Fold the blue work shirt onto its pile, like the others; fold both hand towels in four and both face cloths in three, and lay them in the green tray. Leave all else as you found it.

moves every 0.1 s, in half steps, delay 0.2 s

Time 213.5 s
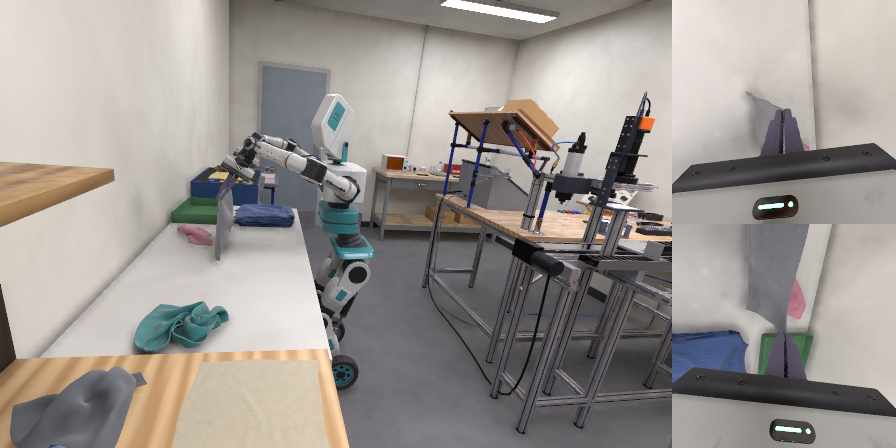C517 R368595698450586492415449485003e434547771 L385595596451587491414450487004e484550567

R565522510501500490500 L565526510501500490500
R568520508501500490500 L565522510501500490500
R565524510501500490500 L563524509501500490500
R561532509502500488500 L561530509502500488500e524504487
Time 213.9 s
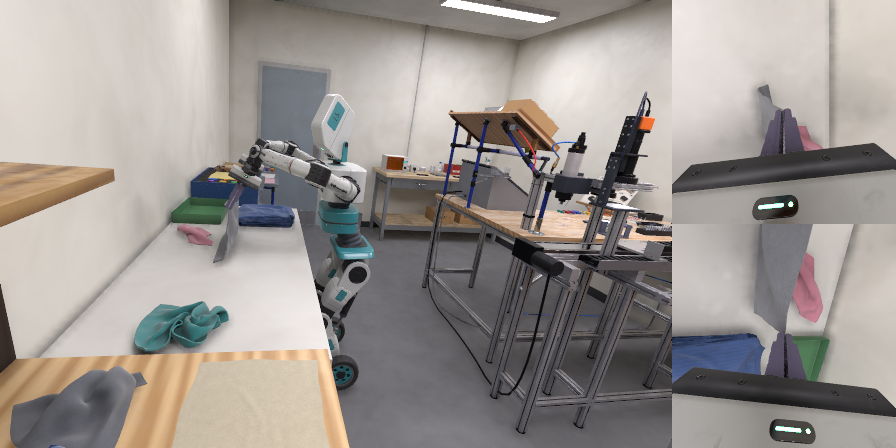C517 R380602700456589492412455485003e435548776 L397602598457590492411456486004e490553563

R559536509502500486500 L561534511502500486500
R559540509502500486500 L559538511502502486500
R555542508502500486500 L557542508502500486500
R553542510502500486500e503504508 L555542508502500486500
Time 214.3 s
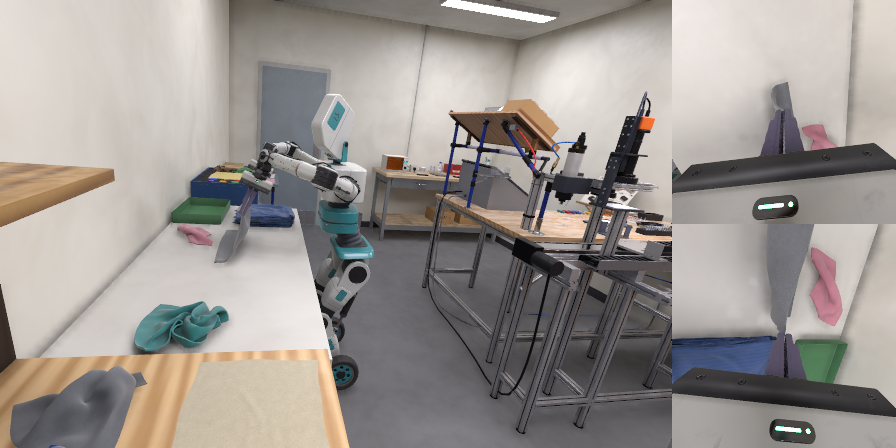C517 R394609702464593493408463484003e436550780 L411609600465593493408464486004e496555560

R555544510502500486500e503504508 L555544508502500486500
R553542510502500486500e499514508 L553544508502500486500
R553544510502500486500 L551544507502500486500
R551544507502500486500 L553546510502500486500
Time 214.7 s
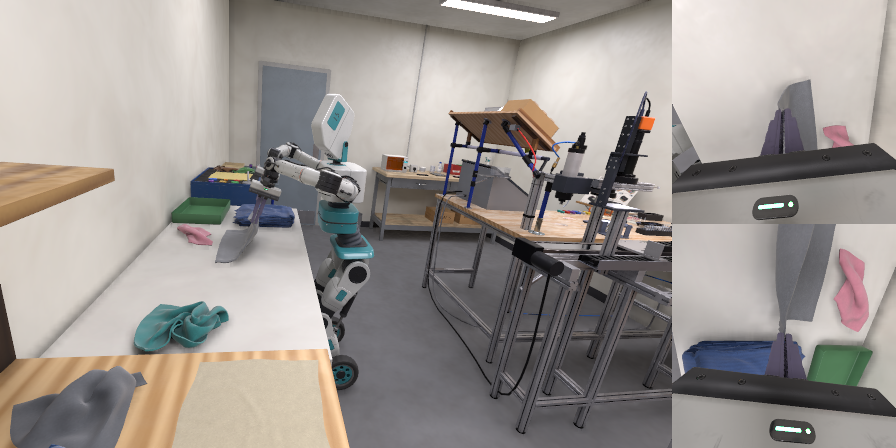C517 R406618704473596495405472484003e436553782 L423619602473596494405473485004e500558558

R551546507502500486500 L553544510502500486500
R551544509502500488500 L553544508502500486500
R551544509501500490500 L551546507504500488500
R551544507501500490500 L551546509503500490500e517512494
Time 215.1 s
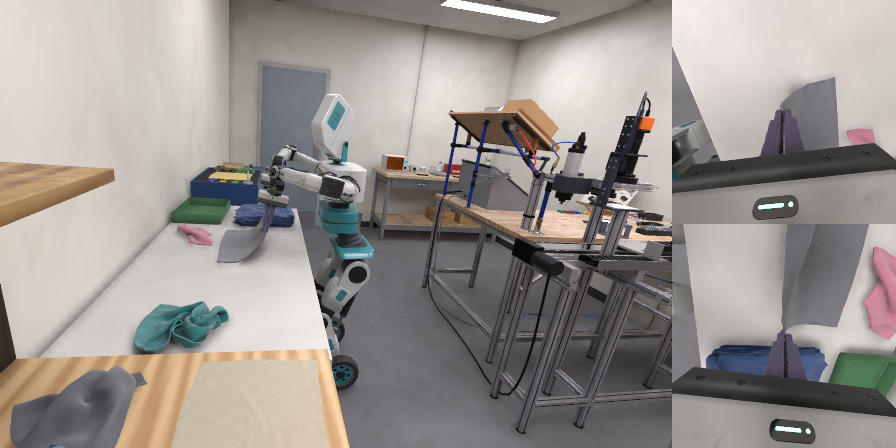C517 R418629706482598496403482484003e435557783 L435629604483598496403483485004e503562556

R551546507501498490500 L549546509501500490500
R549546507501498490500 L549544507501502490500
R549546507501500490500 L551546507501500490500
R551546507501500490500 L551546507501500490500
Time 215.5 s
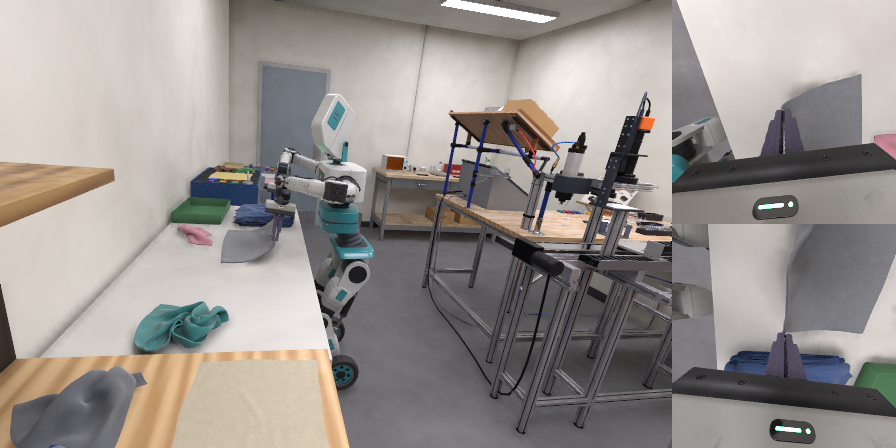C517 R429639708489599497402489483003e435561784 L446639606490599497402490485004e507566554

R551546509501500490500e496516497 L551544509501500490500
R549546507501500492500 L549544509501500492500
R547542507501500494500 L549542509501500492500
R540532506501500494500 L539532508
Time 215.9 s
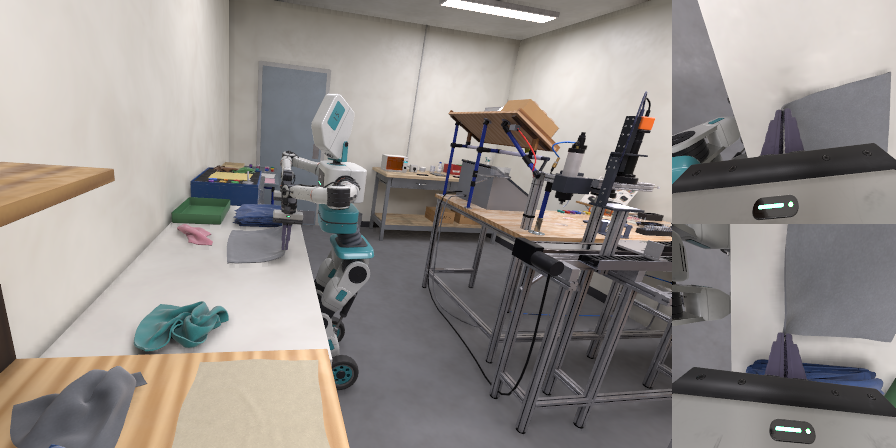C517 R440649710496600499402496483002e433566783 L458649608497600498401497485004e510570553

R525522506501500496500 L526522504501500496500
R514512502 L514512502
R504504501500500498500
hold
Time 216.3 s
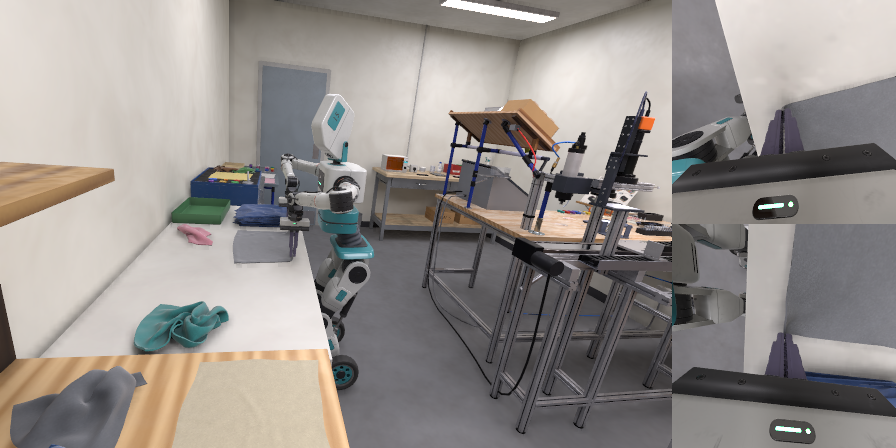C517 R448656711499600499401499483002e433569782 L465656610500600499401500485004e512572553

hold
R492488499 L494488497
R484474498 L488476496
R474464496 L480466495
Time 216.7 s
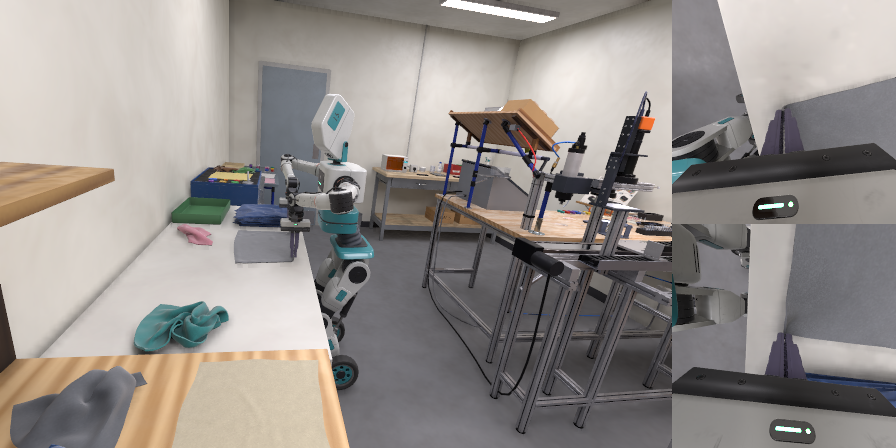C517 R448656711500600499402500483002e433569782 L465656610500600499401500485004e512572553

R468460495 L475462492e492478503
R461462492 L469464491500502498500e488478502
R457466492 L465470491
R453472491500502498500 L463476489501502496500
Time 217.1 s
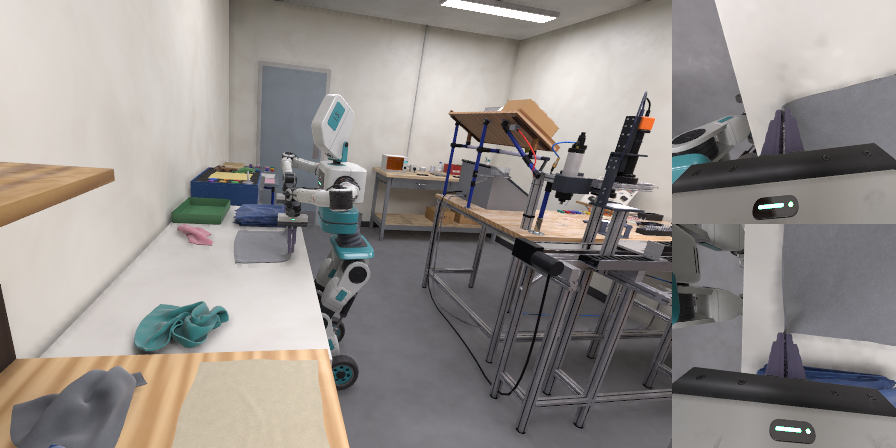C517 R442648710500600499401499483002e434565783 L460648608500600499401500485004e510568553

R451480491501502496500 L459480488501502496500
R451484491503502494500 L457484488501502496500
R451486489503502494500e492492485 L457488488501502494500
R449488489501502496500e493490481 L458490486501502494500
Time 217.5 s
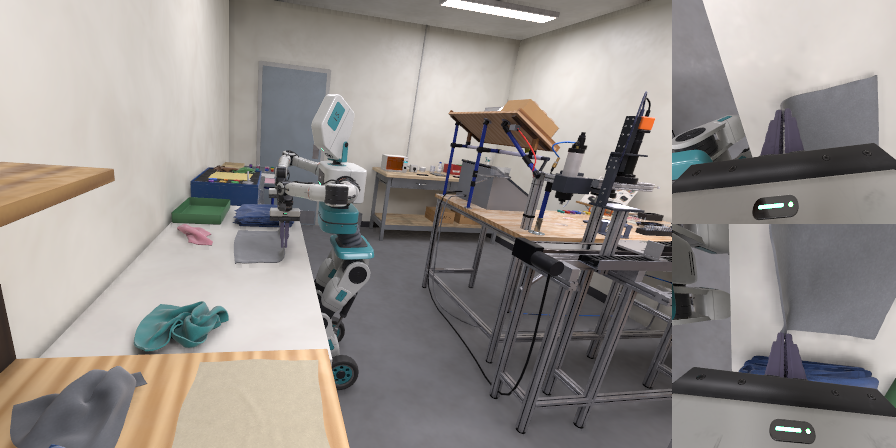C517 R431642708502600500401502484002e433563782 L452643606503600500401503486004e504566555

R447490488501502496500e491496478 L457492488501502496500
R447494488501502496500 L457494488501502496500
R449496489501502494500 L455496487501502496500
R449500489501502494500 L455500487501502494500
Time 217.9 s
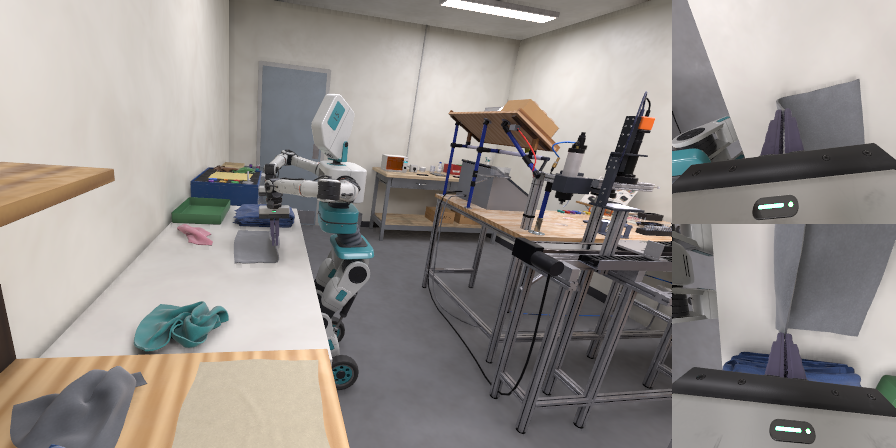C517 R420639705506600501401506486002e431563777 L442641603507600500401507488004e496563558

R447506490501502494500 L455506487501502494500
R449512491501504494500 L457512488501502494500
R451516491501504496500 L457514488501502494500
R451520491503502496500 L459518488501502494500
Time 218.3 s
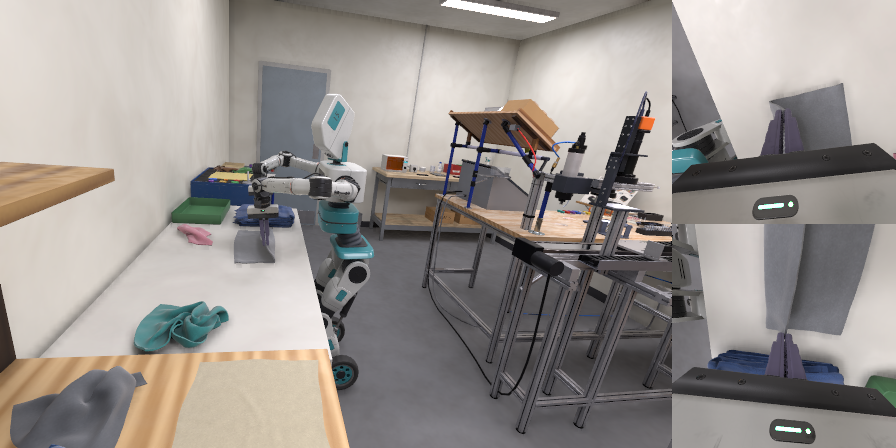C517 R408640703512599501402512487002e428565770 L433641600512599501401512489004e487563561

R453524491503502494500 L461520488501504494500e462502523
R453524491501502494500 L459522488501504494500e462504525
R453526491501502494500 L459524490501502494500e460510526
R455528489501502494500 L463526491501500494500e462512527
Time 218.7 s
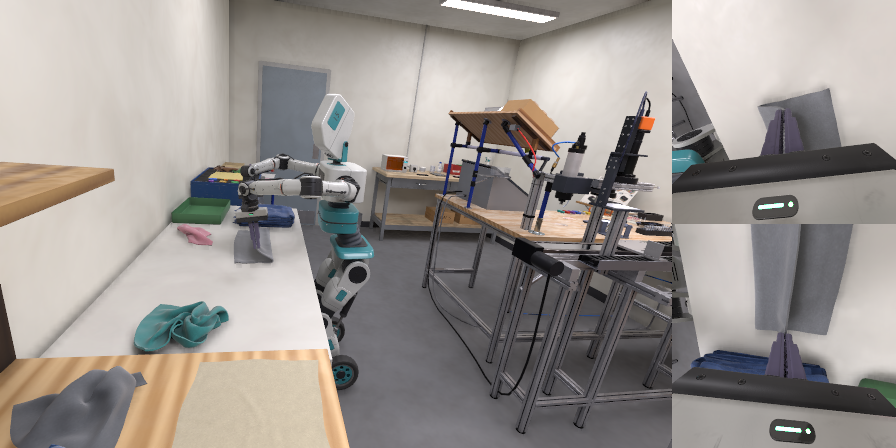C517 R398645700517599502402517490002e426570761 L424645597517598502402517492004e478564567

R459530490501500494500 L465530489501500494500
R463534491501500496500 L465534489501500494500
R465538491503500496500 L469534491501500494500
R473532494503500496500 L477528495501500496500
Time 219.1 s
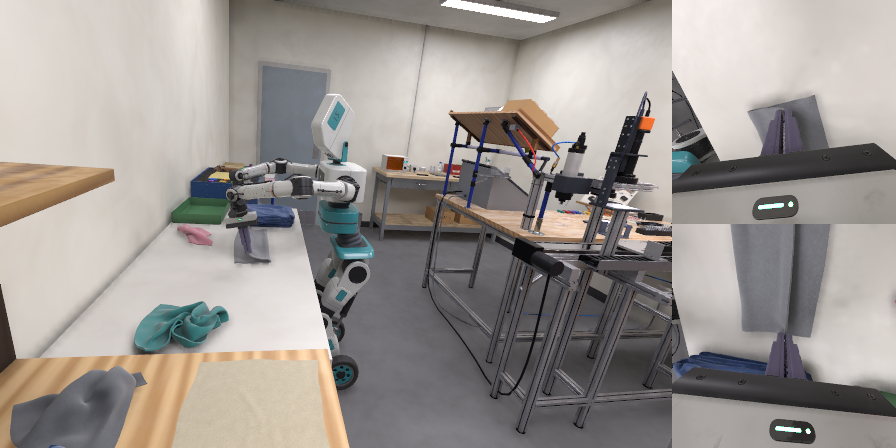C517 R388651698522597503403523490002e425576749 L415652595523597503403523492004e469568573

R482520495500500498500 L484520496500500498500
R490510499 L492510497
hold
hold
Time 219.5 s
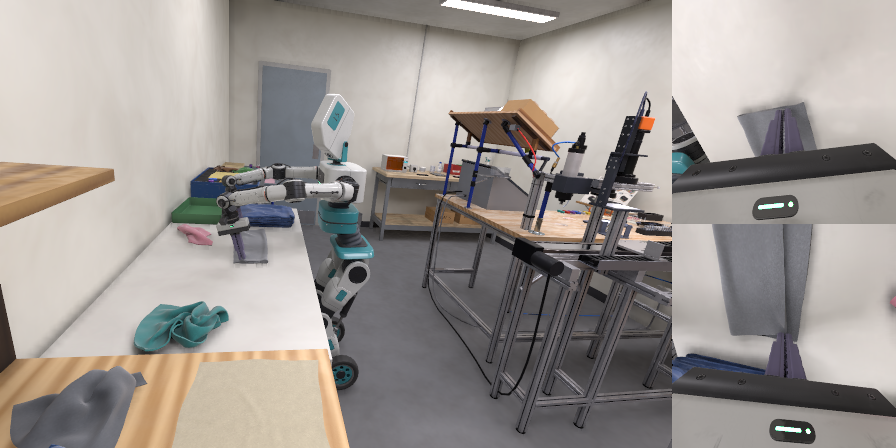C517 R383657697525597503404525491002e425580740 L411657594526597504404526493004e465572577

hold
L502500500500500498500
hold
R498500500 L498500500
R494500499 L492500499
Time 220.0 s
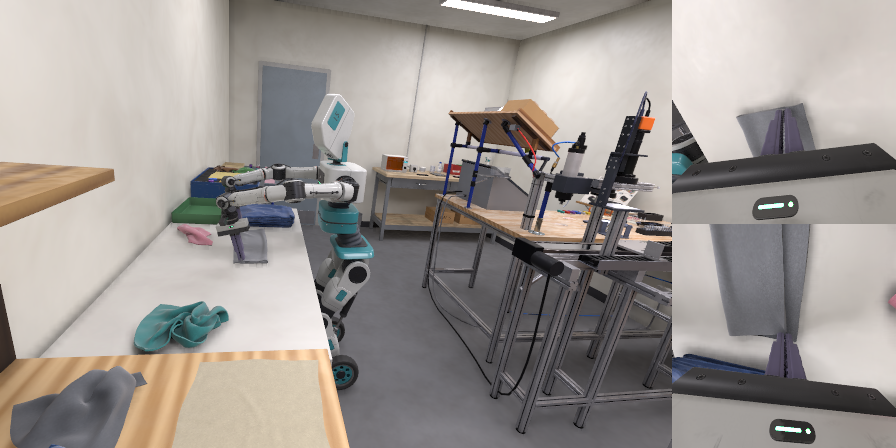C517 R383657697525597503404525491002e425580740 L411657594526597504404526492004e465572577

R490502497 L488502498
R486502496 L484504496
R484502496 L483502493498500500500
R484502498 L483502493
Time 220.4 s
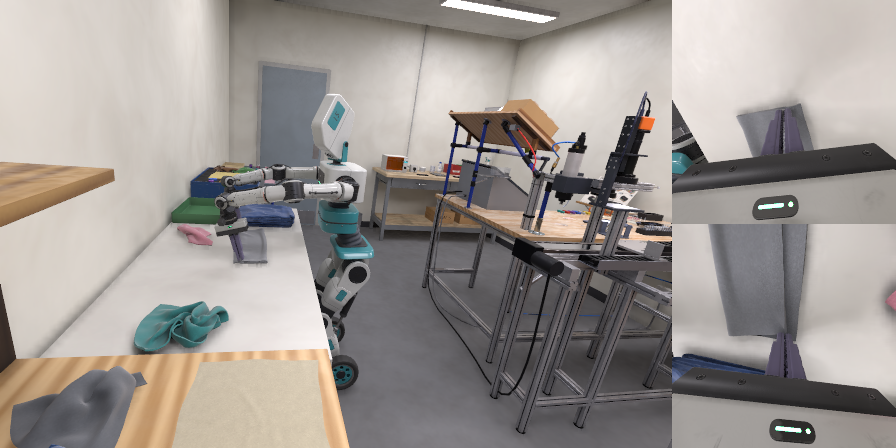C517 R381657697525597503404525491002e426581736 L409658593526596504404526493004e463573579

R486504498 L487502494
R490504497 L491502495
R494502497 L492500497
hold
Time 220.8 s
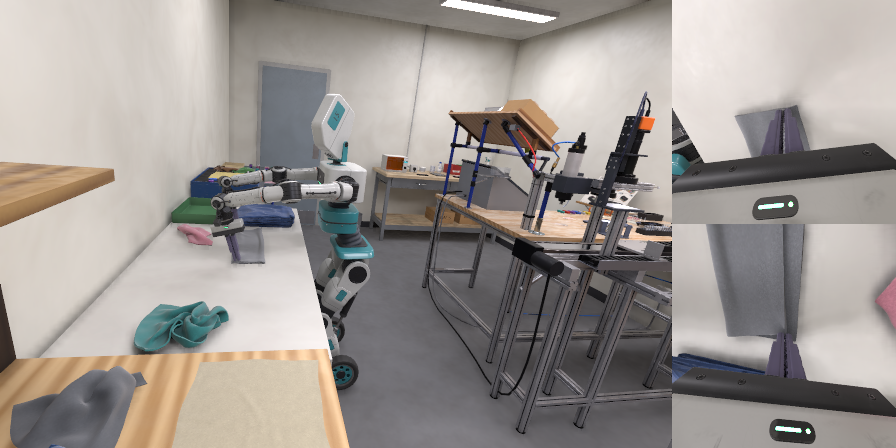C517 R378658696525597503404525491002e428583728 L406658592526596503404526492004e461574582

hold
hold
R500500500500500500530 L500500500500500500528
hold
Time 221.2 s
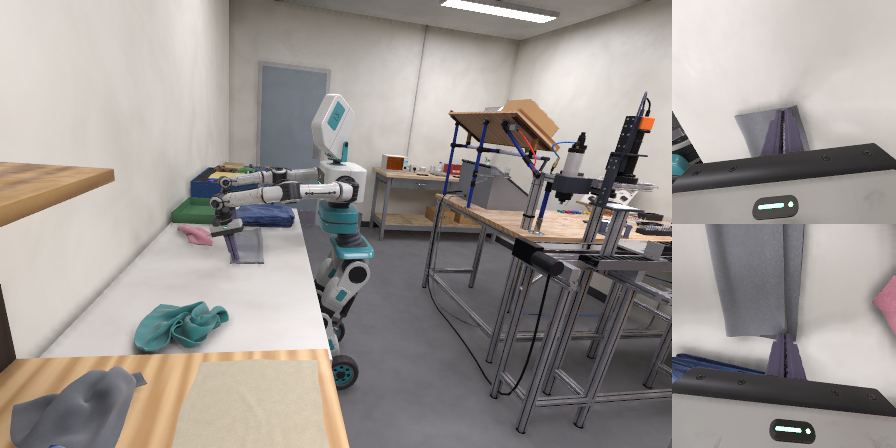C517 R378658696525597503404525491002e428583726 L405658592526597503404526492004e460574583

hold
hold
hold
hold
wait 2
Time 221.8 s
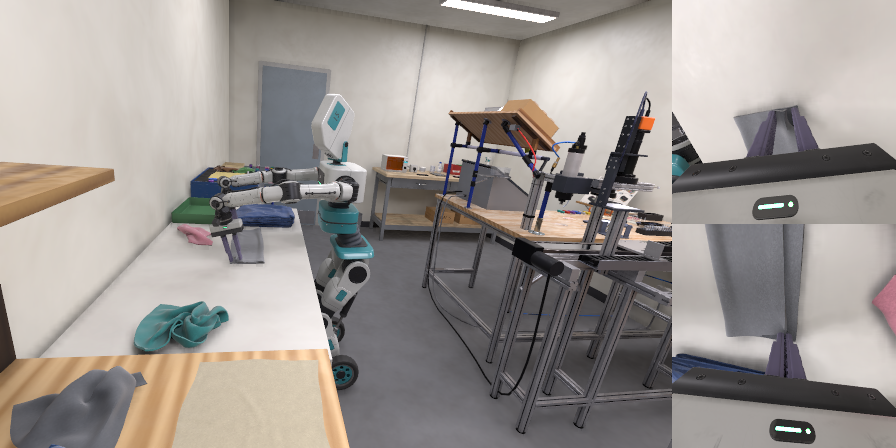C517 R378658696525597503404525491002e428583726 L405658592526596503404526492032e460574583

hold
hold
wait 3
R498488502 L496490497500500502500
R492470503499498504500 L489474494499500504500
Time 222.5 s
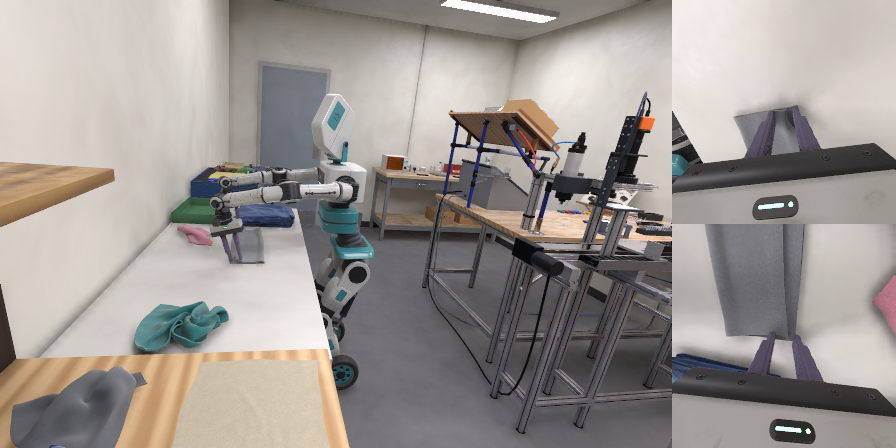C517 R378658696525597503404525491032e428583726 L405658592526596503404526492032e460574583

R490454503499502508500 L487458492499500508500
R493446505499508510500 L491446495499500510500e516462484
R499446506501516510500 L497444495499500510500
R503450508501524510500 L503452496499500510500
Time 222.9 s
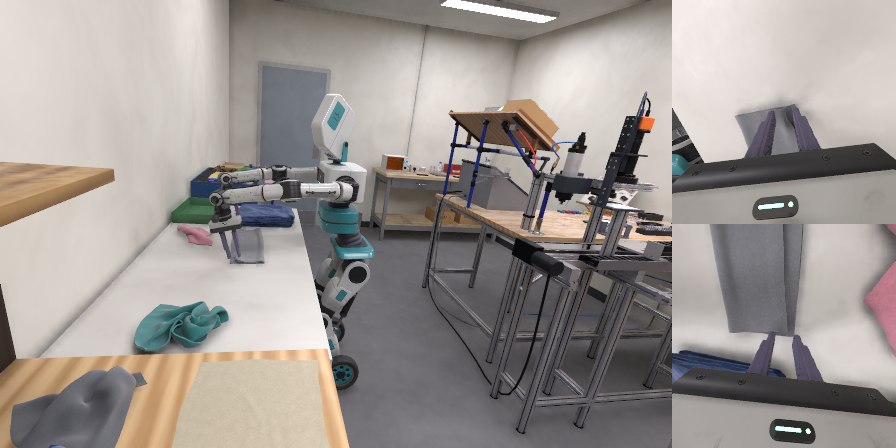C517 R376651696521598503403521492032e426576735 L403651590522598502403522492032e462569580

R506454511501528508500 L507458495499500510500
R510458514501528508500 L507458495499500508500
R514462516501526508500 L511460496499500508500
R517464519501526508500 L514464498499500508500
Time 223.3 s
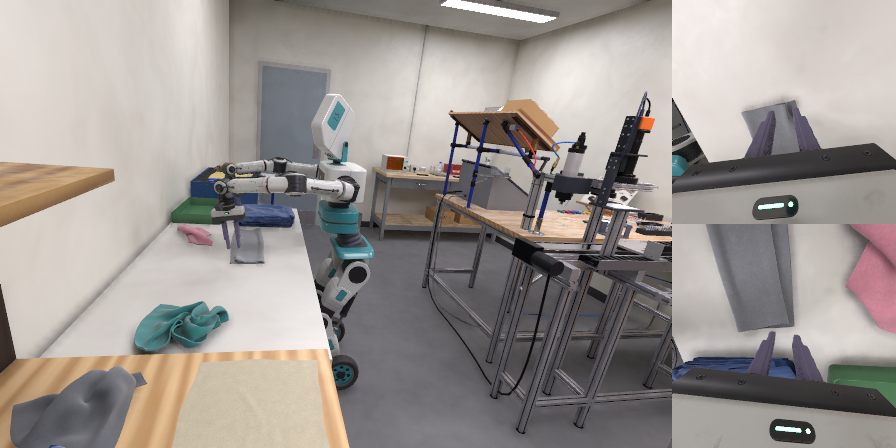C517 R377640698513599501401513510032e425568748 L403641589514599501401514492032e468563575

R521468519501528508500 L519468497499500508500
R525474524501528508500 L523472495499500508500
R528480526501528508500e516470555 L527478498499500508500e540484474
R532484529501528508500 L531484498499500508500e542486474
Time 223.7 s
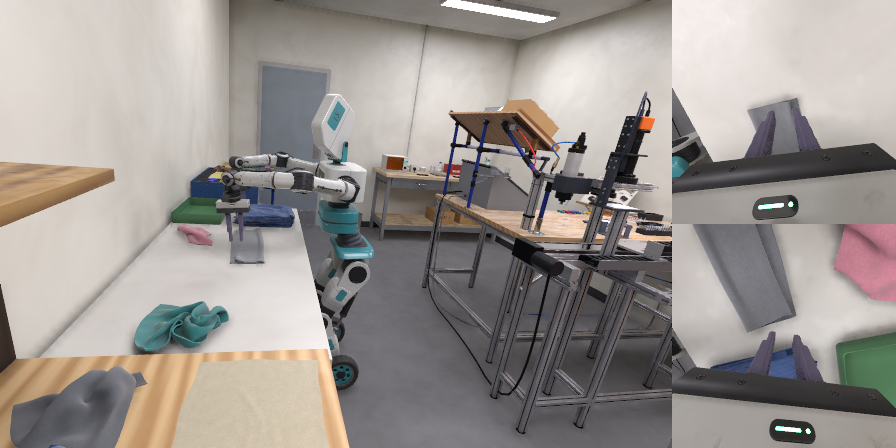C517 R381632703506600499405506530032e427562761 L407633589508600500401507492032e476560569

R531488525501522506500 L530490500499500508500
R526494518501516504500 L524496499
R515498510502510502500 L512500500500500502500
hold
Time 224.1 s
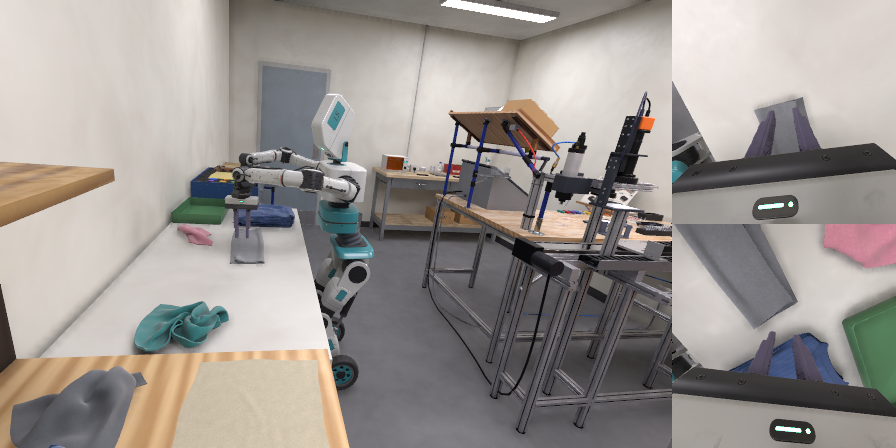C517 R388629709499600500412500547032e430557771 L413630589501600499400501492032e484558564

R500500502500500498500
L500500500
hold
hold
